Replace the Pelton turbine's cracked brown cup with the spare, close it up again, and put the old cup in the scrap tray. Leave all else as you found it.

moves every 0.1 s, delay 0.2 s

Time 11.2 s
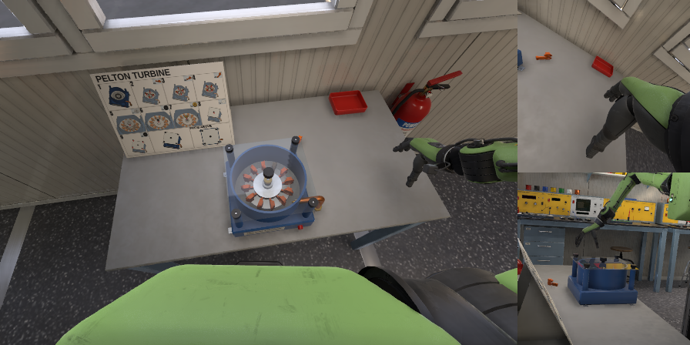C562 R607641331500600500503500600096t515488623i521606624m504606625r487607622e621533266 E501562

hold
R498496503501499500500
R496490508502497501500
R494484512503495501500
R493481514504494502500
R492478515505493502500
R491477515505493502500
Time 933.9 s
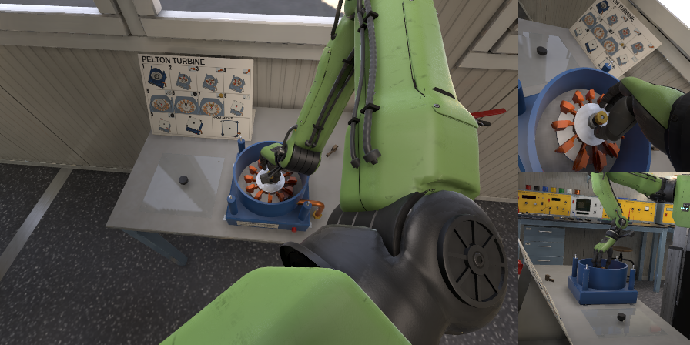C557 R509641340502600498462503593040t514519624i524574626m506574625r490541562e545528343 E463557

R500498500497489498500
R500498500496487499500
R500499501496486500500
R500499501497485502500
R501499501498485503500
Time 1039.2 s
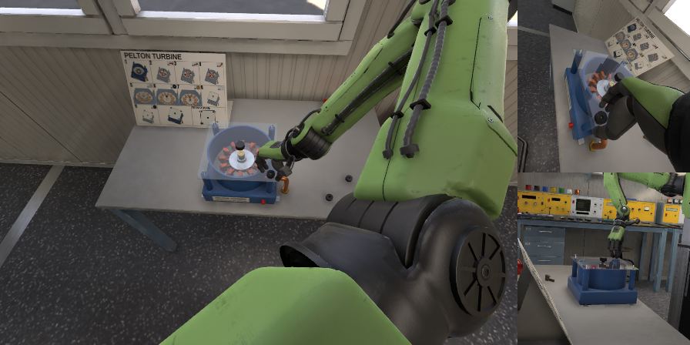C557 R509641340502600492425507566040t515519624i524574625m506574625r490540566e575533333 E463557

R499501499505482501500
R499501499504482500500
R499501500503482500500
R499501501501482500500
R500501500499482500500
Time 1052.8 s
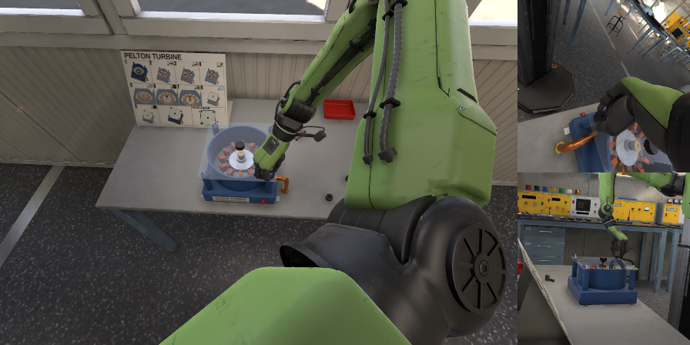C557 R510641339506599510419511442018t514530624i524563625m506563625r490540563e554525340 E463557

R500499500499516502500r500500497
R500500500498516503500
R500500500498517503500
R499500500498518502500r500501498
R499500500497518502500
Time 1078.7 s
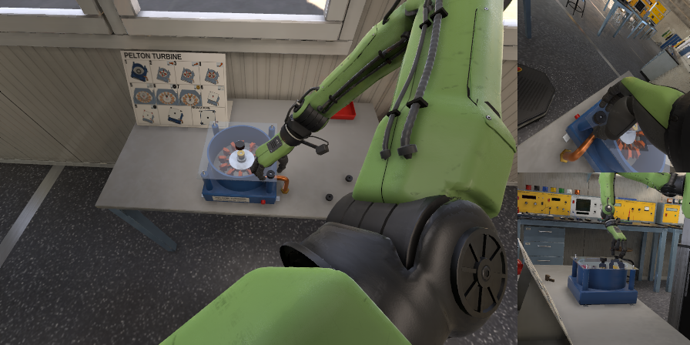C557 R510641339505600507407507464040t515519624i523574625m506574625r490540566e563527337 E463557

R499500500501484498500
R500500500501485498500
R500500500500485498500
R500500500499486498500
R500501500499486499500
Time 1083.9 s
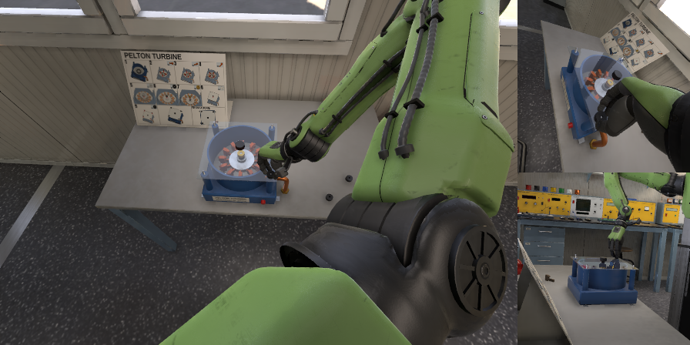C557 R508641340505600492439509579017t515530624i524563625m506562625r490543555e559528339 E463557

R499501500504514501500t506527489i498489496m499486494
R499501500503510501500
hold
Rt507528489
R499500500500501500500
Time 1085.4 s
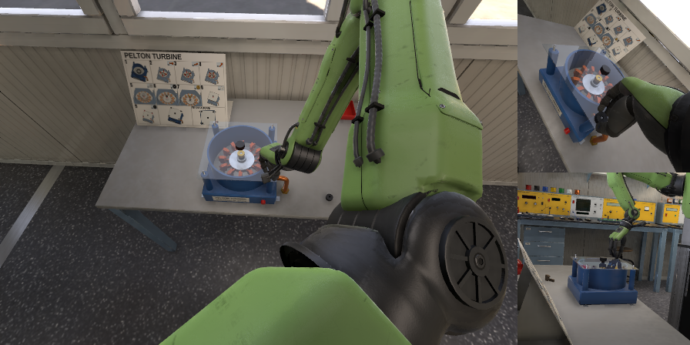C557 R508641340503600497459504591022t513527624i523564625m505564626r490543555e547528343 E463557

Rt501493500i500506500r500499505
Rt501498500r500499505
Ri500502500r500499505
R500500500499497499500r500499504
R500499500498492499500r500499503
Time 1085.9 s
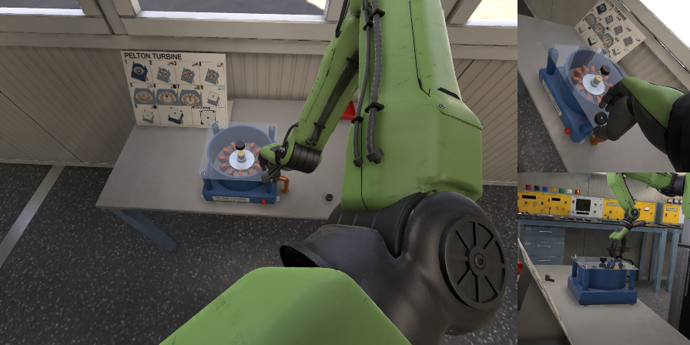C557 R508641340503600497459504591040t515519624i524573625m506575626r490542562e547528342 E463557

R500499500497488499500r500499502
R500499501496486499500
R500500501496485501500
R500500501497485502500
R501500500498485503500
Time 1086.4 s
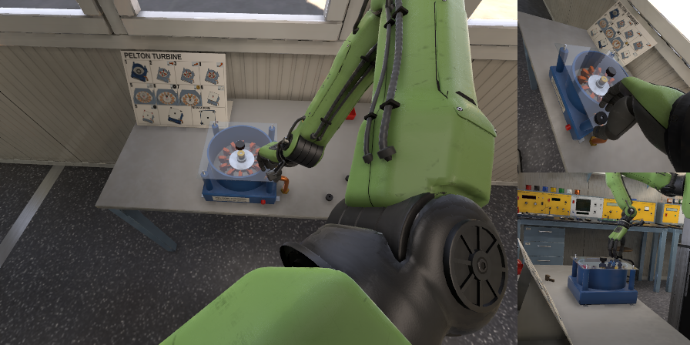C557 R508641340506600493443509582040t515519624i524574625m506575626r490540566e559528339 E463557

R501499500500484504500
R501499499502483505500
R501500499503483505500
R500501499504483503500
R500501499505482501500
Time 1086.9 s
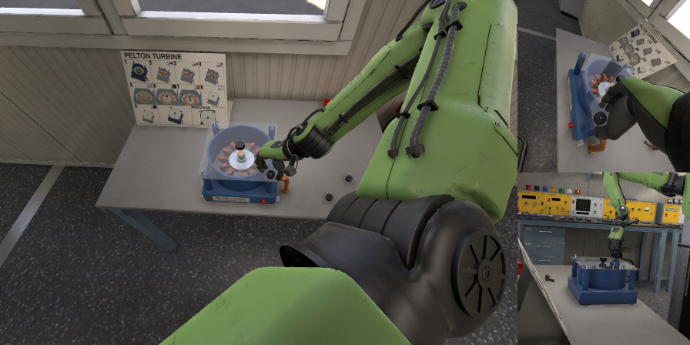C557 R509641340502600493423506564040t515519624i524574625m506575626r490540566e574533333 E463557

R499501499504482500500
R499501500503482500500
R500501500501482500500
R500501501499482500500
R500500501498481500500
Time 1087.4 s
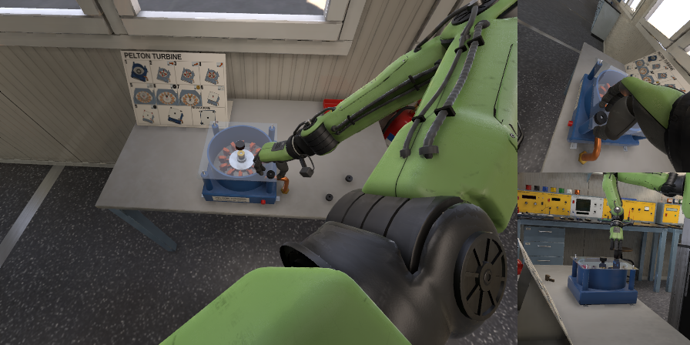C557 R509641340500600501406500533040t515519624i524574625m506575626r490540566e580536330 E463557

R500499500499481500500
R500498499501482499500
R500498499502482498500
R500498499503482498500
R500499499503482497500
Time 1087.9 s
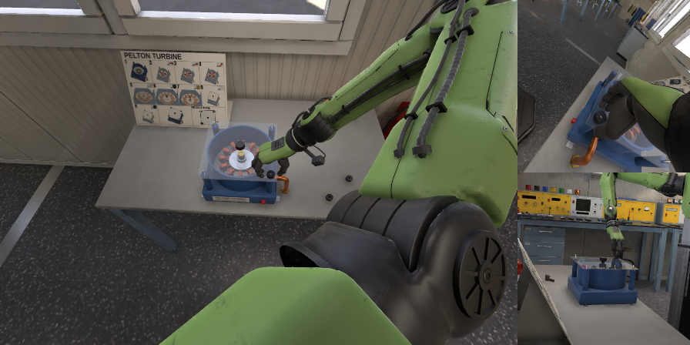C557 R509641340501600501400501499040t515519624i524574625m506575626r490540566e573532333 E463557

R500499499503482497500
R499499499502482497500
R499500499502483497500
R499500500502484498500
R499500500501484498500
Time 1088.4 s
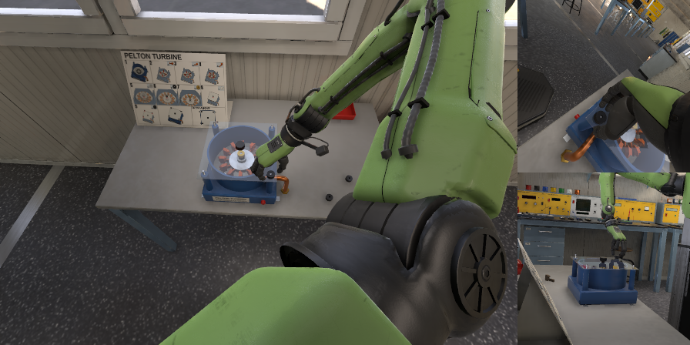C557 R509641339505600506406506467040t515519624i524574625m506575626r490540566e562527338 E463557

R500500499501484498500
R500500500500485498500
R500500500500485498500
R500500500500486498500
R500500499499486499500
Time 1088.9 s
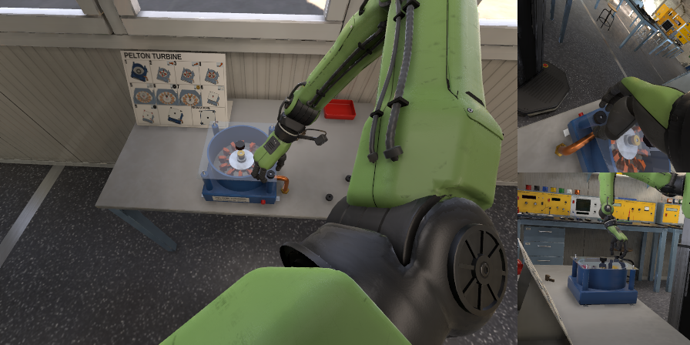C557 R510641339506599510420510441040t515519624i524574625m506575626r490540566e552524340 E463557

R500500500499490499500
R500500500500495500500
hold
hold
Rt500505500i500495500m500494500
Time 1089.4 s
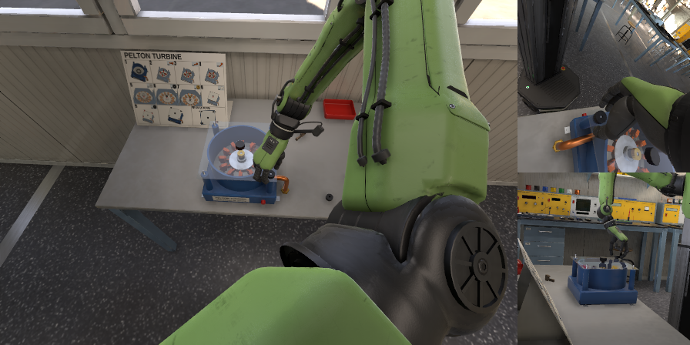C557 R510641339505599510431511428040t515519624i524574625m506575626r490540566e547524341 E463557

hold
Rt500505500i500495500m500494500
Rt500504500i500495500m500494500
Rt500504500i500495500m500494500
Rt500504500i500494500m500494500
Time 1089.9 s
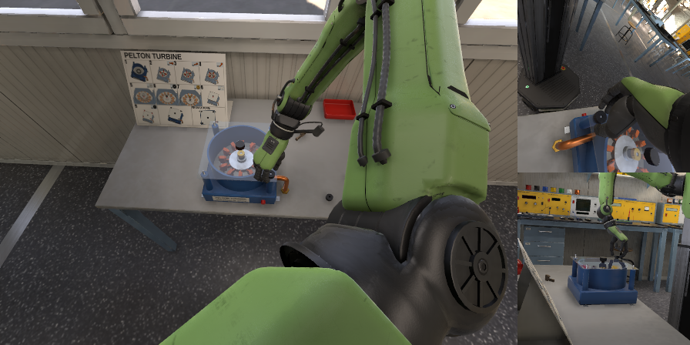C557 R510641339505599510431511428029t515525624i524569626m506568626r490540566e547524341 E463557

Rt500504500i500494500m500494500
Rt500504500i500499500m500499500
R500500500t500505499i500496499m500497498
Rt501516495i499491497m500492496r500500498
Rt502525491i498486495m500487494r500500497
Rt503527489i497485494m499486493
R500500500500503500500t503527489i497485494m499485493r500500497
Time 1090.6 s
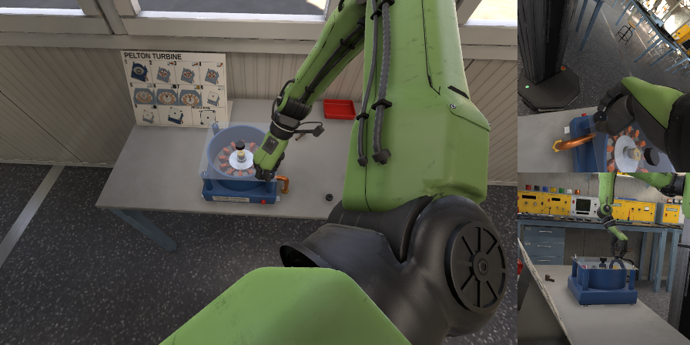C557 R510641339505599510431511428018t515530624i524563626m506562625r490540565e547524341 E463557

R500500500500508500500i497485495r500500497
R500500500501512501500
R500500500501514501500t504526490r500500497
R500500500500515501500
R500500501500515502500r500501497
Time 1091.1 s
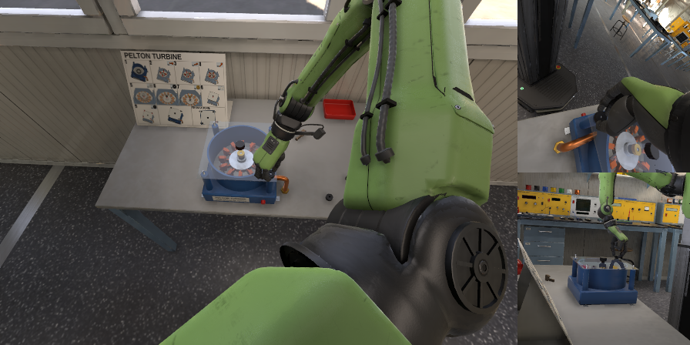C557 R510641339506599510423511437017t513531624i524562625m506562625r490540561e552524340 E463557

R500500501500516502500
R500500501499517502500t508527490r500501498
R500500501498517503500
R500500502498517503500
R500500502498518503500t510527490r500501499
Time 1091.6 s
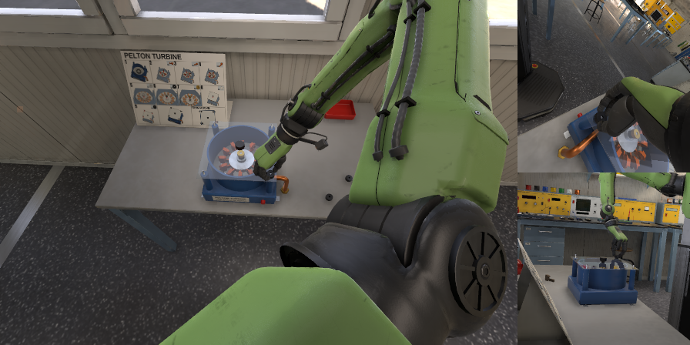C557 R509641339505600507408508462016t511531624i524562625m506562625r490541557e563527338 E463557

R500500502497519503500
R500501502497519503500
R500501501497519502500
R500502501498519502500t512527489m499484493r499501500
R500502501498519502500
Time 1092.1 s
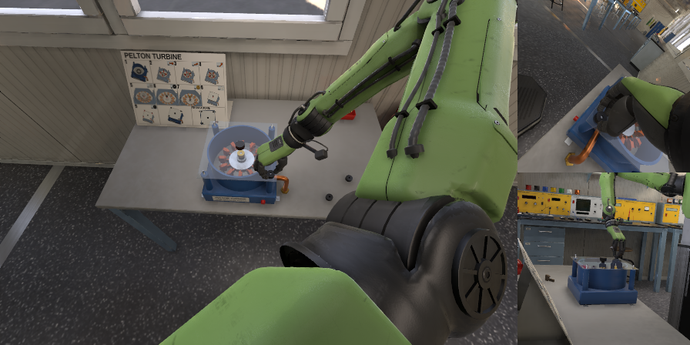C557 R509641339502600501400502493016t511531624i524562625m506562625r490542556e573532334 E463557

R499502500499519501500
R499502499501519500500t514527489i497485494m500488494
R499501499501519499500
R500500499500519500500
R500500499498519500500t517528489m500489495
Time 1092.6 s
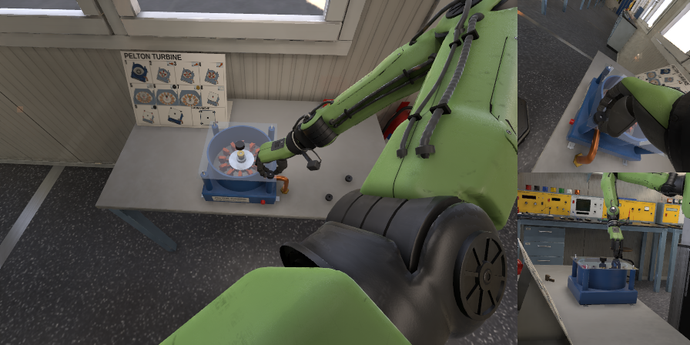C557 R508641340500600500403500523014t509531623i524561625m505559625r489543556e578535331 E463557

R501499499496519500500
R500499499495519500500t519528489
R500499499495518499500
R499499499496518497500
R497499496497517495500t518528489i496484494m499493497
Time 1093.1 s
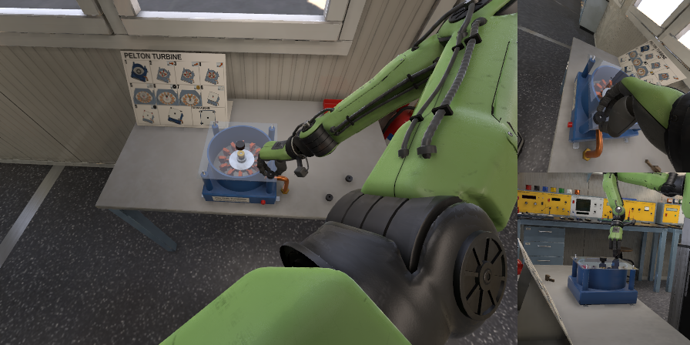C557 R509641341500600495418503557014t509531623i525561625m507558625r489543556e577535331 E463557

R496499495499517495500i496482493
R495499494500516496500
R496499494501516497500
R496500494502515498500t509524491i498486495m500493496
R496500494503515500500t510526491i498484495m500491496
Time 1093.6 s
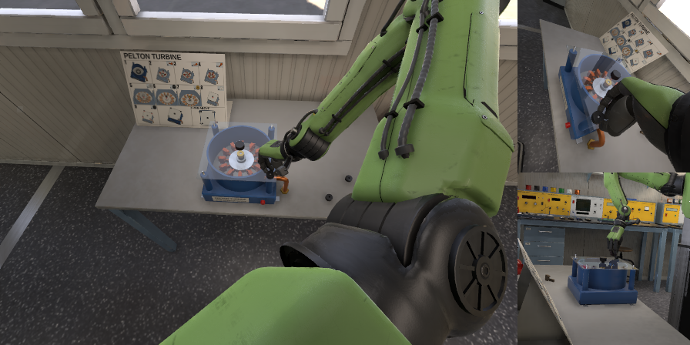C557 R509641341505600493439509579009t508534623i523561625m505554623r489543556e559528339 E463557

R496501494503514501500
R497501493502510501500
R497502494i497485495m500490496
hold
hold
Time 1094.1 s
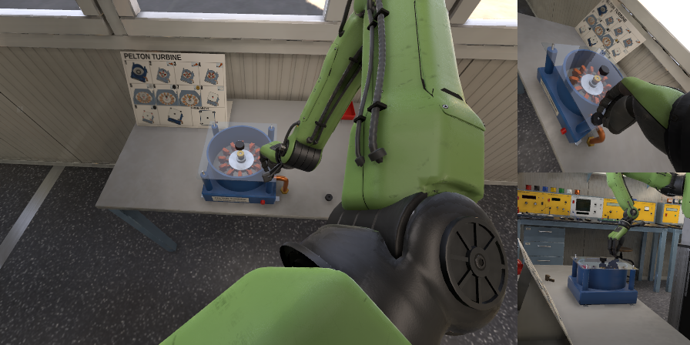C557 R509641342504600499459502591000t506543620i524559625m506554623r489543556e546528343 E463557

Rt511518493i497484494m499489495
Rt511514495i498486495m499491496r501499501
Rt509500501i499498498m500503500r501498504
Rt509483504i500510500m500516502r500499505
Rt508476505i501514500m500520502r500498507
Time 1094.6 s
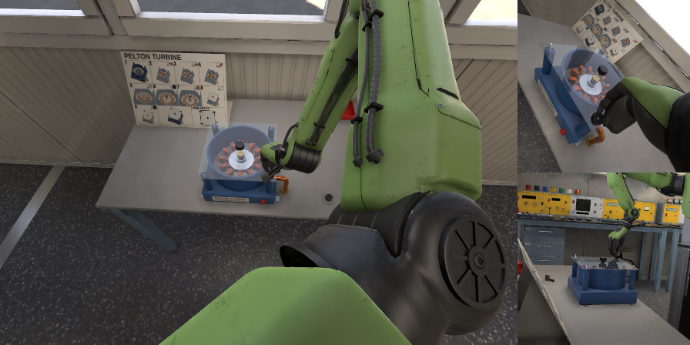C557 R509641342504600500459502591000t506543620i524559626m506554623r490543556e546528343 E463557

Rt509471505i500514499m500518501r500498507
R497501495t512469505i500508499m500508500r500499505
Rt515468505i499502500m500501500
R500502495498500501500t518468505m500499500
Rt507493501
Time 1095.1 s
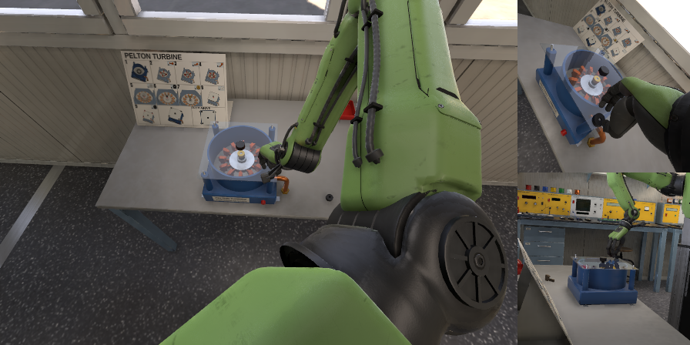C557 R508641341504600498459503591033t508527622i524575625m506575625r490540566e545528343 E463557

Rt498508500
Rt495512500
R499500500500500500500t496509500
R499500500
hold
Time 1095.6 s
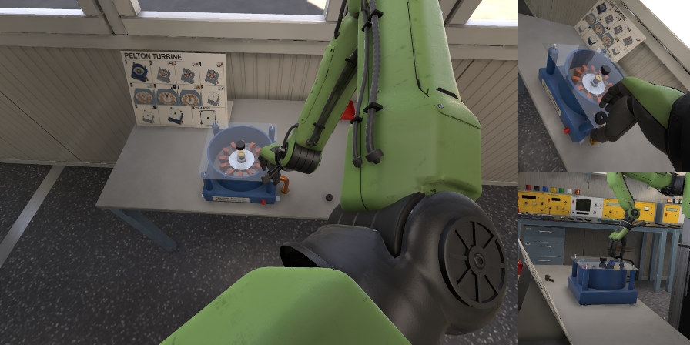C557 R508641340503600497459504591043t516516624i524574625m506574625r490540566e546528343 E463557

R500497500
R500491500e502491500
R500484500e499483500
R499480500e498479500
R499483500e499483500
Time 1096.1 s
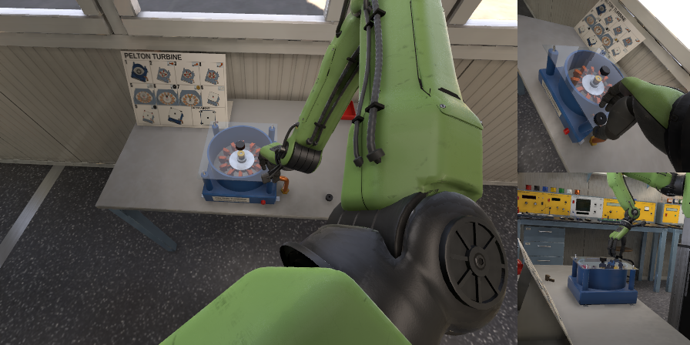C557 R508641340503600497459504591040t515519625i524574625m506574625r490540566e546527342 E463557

R500491500
R500498500
hold
hold
hold
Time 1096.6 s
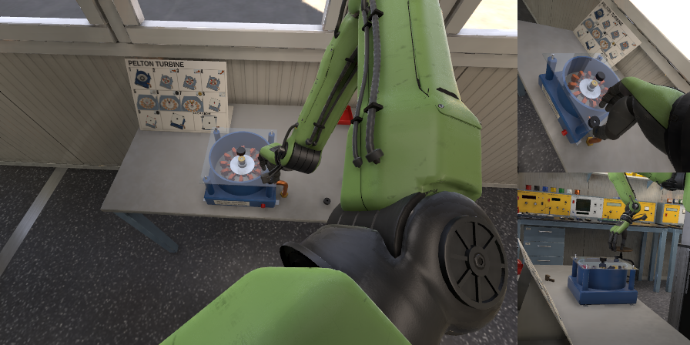C557 R508641340503600497459504591040t515519625i524574625m506574625r490540566e546528343 E463557

R501497502501500500500
R503495505502501501500
R507494510503501501500
R511494515504501501500
R517497521505502500500
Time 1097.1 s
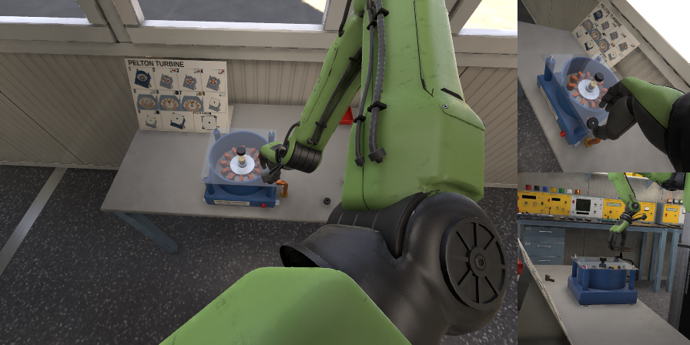C557 R509640342502600499460502591040t515519625i524574625m506574625r490540566e552528341 E463557

R523502523505502500500
R526508522503501499500
R528514520502500498500
R529518516500500497500
R529519512
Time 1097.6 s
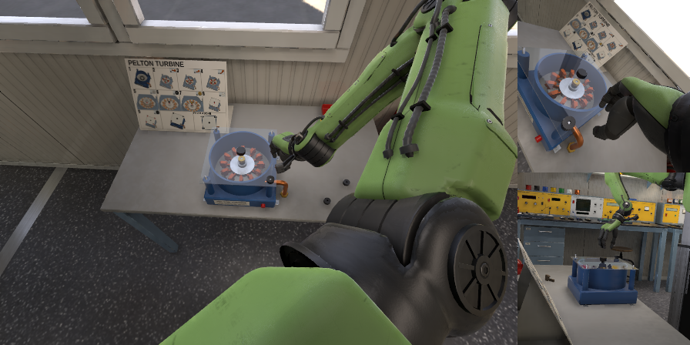C557 R520641353503600507462495592040t515519625i524574625m506574625r490540566e577537332 E463557

R528520509499499498500
R527519507499499497500
R525519504499499497500
R522518501498499498500
R521517499498499499500
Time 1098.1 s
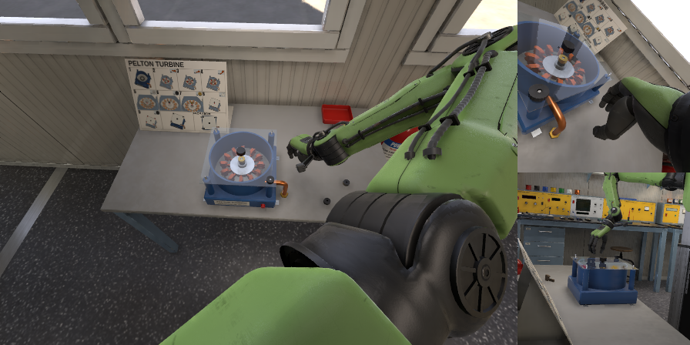C557 R535652358507600505460498592040t515519625i524574625m506574625r490540566e590548322 E463557

R522516498498498499500
R522517497498498499500
R521517496498498499500
R521517494498498499500
R521518493498497499500
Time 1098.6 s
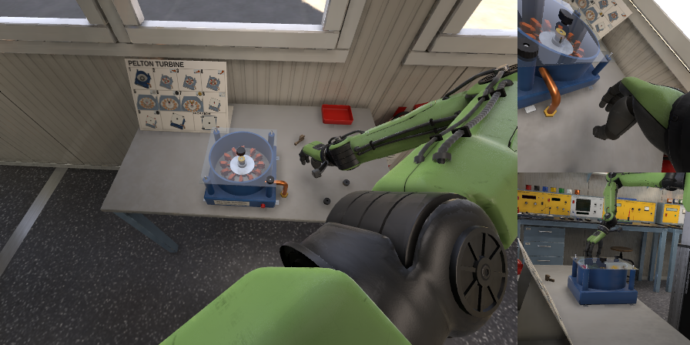C557 R547661357509600502457503590040t515519625i524574625m506574625r490540566e597555313 E463557

R522518491498497500500
R521519489498497500500
R520520486498496501500
R519521483498495502500
R517521481499495503500
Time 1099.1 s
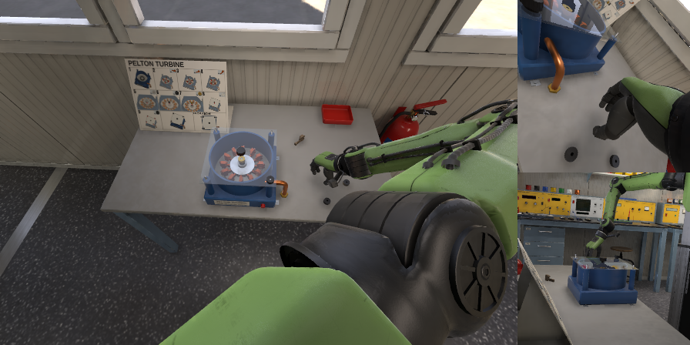C557 R558671352510600499452506588040t515519625i524574625m506574625r490540566e603564303 E463557

R513520479499495503500
R507518480500494504500
R503515483501494505500
R500510487501496504500
R498506491501498503500
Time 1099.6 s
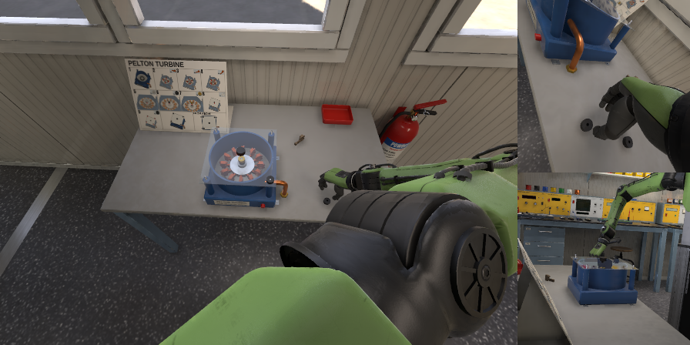C557 R564681342503600498443503582040t515519625i524574625m506574625r490540566e606574289 E463557

hold
hold
hold
hold
R500500499
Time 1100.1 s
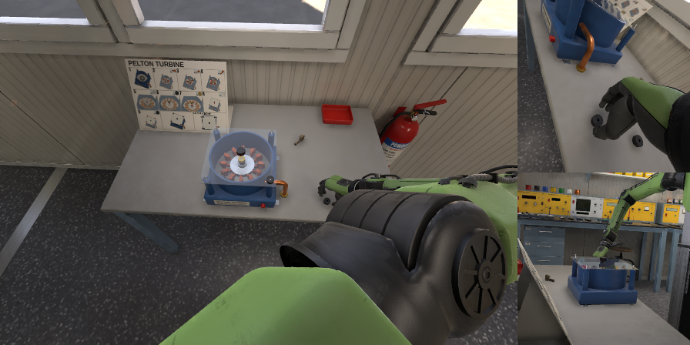C557 R564683339500600499441500581040t515519625i524574625m506574625r490540566e607576286 E463557

R500500499500499500500
hold
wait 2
R500505500e500504501
R500511500e500511501
R500515500e500515500
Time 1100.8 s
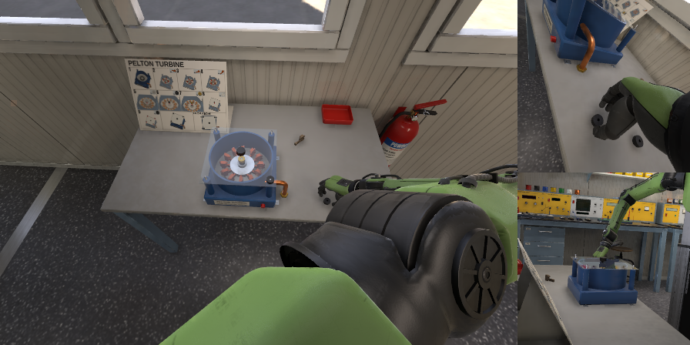C557 R564683339500600500440500580040t515519625i524574625m506574625r490540566e607576286 E463557

R500512500e500512500
hold
R499500500
hold
hold
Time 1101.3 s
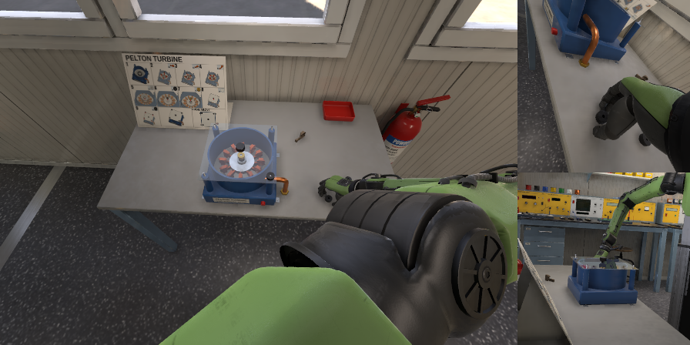C557 R564683339500600499440500580040t515519625i524574625m506574625r490540566e607576286 E463557

hold
Rt500504500i500495500m500495500
hold
Rt500505500i500495500m500495500
Rt500505500i500495500m500495500
Rt500505500i500495500m500495500
Rt499505500i500494500m500495500
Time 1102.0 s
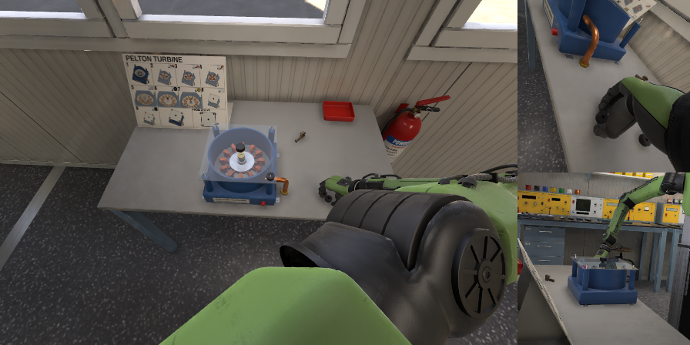C557 R564683339500600500440500580030t515524625i524569626m506569625r490540566e607576286 E463557

Rt499505500i500494500m500495500
Rt500505500i500494500m500495500
Rt500503499i500498499m500499499
Rt501511497i499496498m500496498r500500498
Rt502519494i498492497m500492496r500500497
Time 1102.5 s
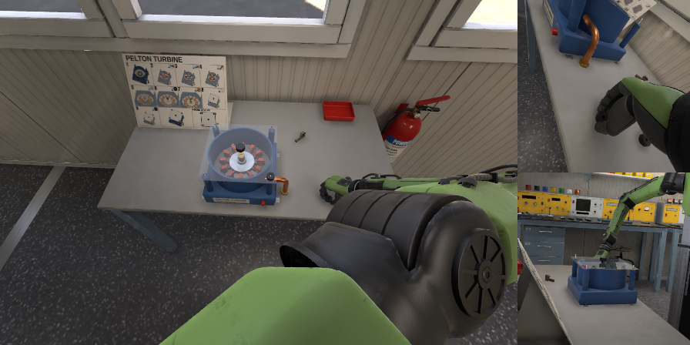C557 R564683339500600500440500580020t515528625i524562626m506563626r490540566e607576286 E463557

Rt502522493i498490497m500490496
Rt502521493r500500497
R500498500i498489496m499489496r500500497
R500493500e500493500
R500487500r500500497e500488499
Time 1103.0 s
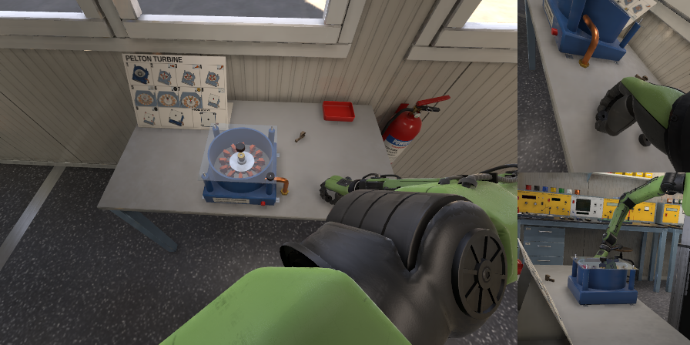C557 R564683339500600499440500580017t515530624i524562625m506563625r490540562e607576286 E463557

R500485499e500486499
R500490499r500501497
hold
hold
R500500501r500501498
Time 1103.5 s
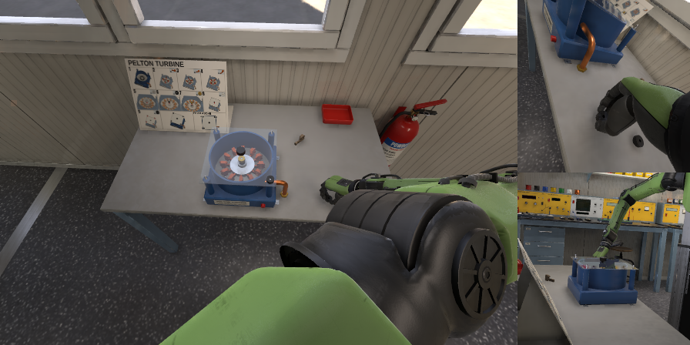C557 R564683339500600500440500580017t515530624i523561625m505563625r490541558e607576286 E463557

R499497503
R497495505500499500500
R495491510500497500500
R492488514501496500500
R489484518501496500500
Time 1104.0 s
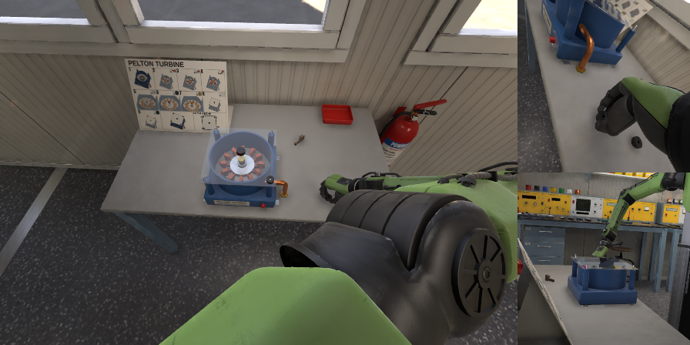C557 R563682341500600500439500580017t515530624i523561625m505563625r490542556e607574289 E463557

R486482521501496501500
R485481523501496501500
R485481523502496501500
R484481521502495501500t501521493r500501500
R483481519502495501500
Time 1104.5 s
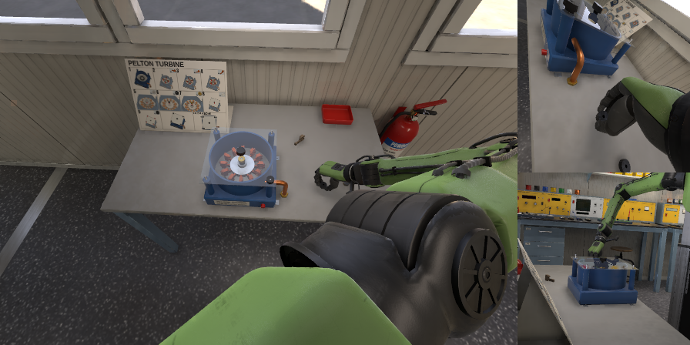C557 R557673351499600501434498575017t515530624i523561625m505563625r490542556e604567300 E463557

R483482517502496501500
R484483516502497501500
R485484514502496501500
R485484513502496501500
R484484512502496501500
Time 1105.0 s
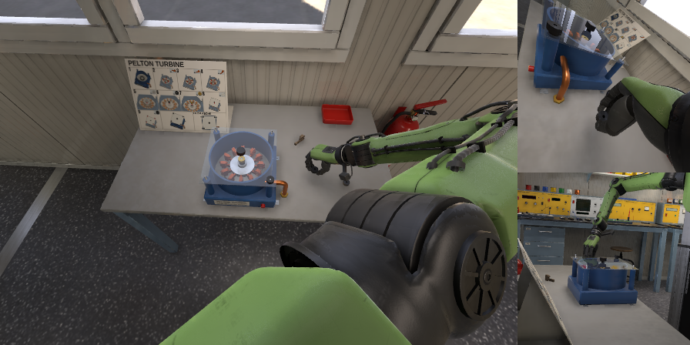C557 R549664361497600505428495569017t515530624i523561625m505563625r490543556e600560309 E463557

R484484511502496501500
R485485510501497501500
R485485509501497501500
R485486508502496500500
R486487507502496500500
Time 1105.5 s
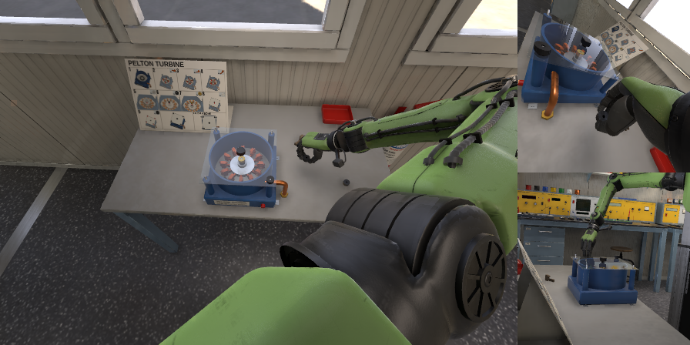C557 R540656367495600507424492564017t515530624i523561625m505563625r490543556e596554315 E463557

R486487505501496500500
R485487504501496501500
R484487503501496500500
R485488502501496500500
R485488501501496500500
